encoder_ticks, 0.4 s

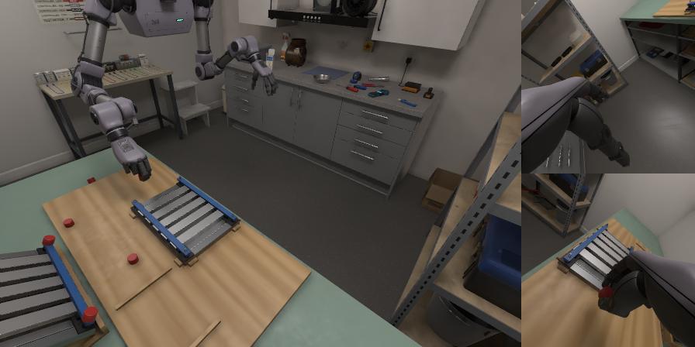R joints -1 31 96 30 -57 1, 483 -446 102, 0 0 -100, 100 3 0, 18, tips 15 30 124, 22 63 125, 5 64 125, -12 43 56, -28 40 51. L joints -5 -4 131 -3 -89 -2, 410 260 214, 0 0 -100, -100 0 0, 96, tips 15 12 123, 26 -105 124, 5 -106 125, -16 -106 122, -40 -102 103. Torso joints 655. Base. Camera 1247 -706 634, -52 61 -60, 75 66 2
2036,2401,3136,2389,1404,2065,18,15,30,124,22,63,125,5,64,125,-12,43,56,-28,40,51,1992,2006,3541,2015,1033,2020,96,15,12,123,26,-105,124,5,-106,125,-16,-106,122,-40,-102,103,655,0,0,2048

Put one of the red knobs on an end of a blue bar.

2132,2322,3091,2457,1325,1818,4,17,44,121,21,56,123,5,59,123,-12,43,56,-27,40,51,1993,2007,3541,2017,1033,2021,96,15,12,123,26,-105,124,5,-106,125,-16,-106,122,-40,-102,103,655,0,0,2048
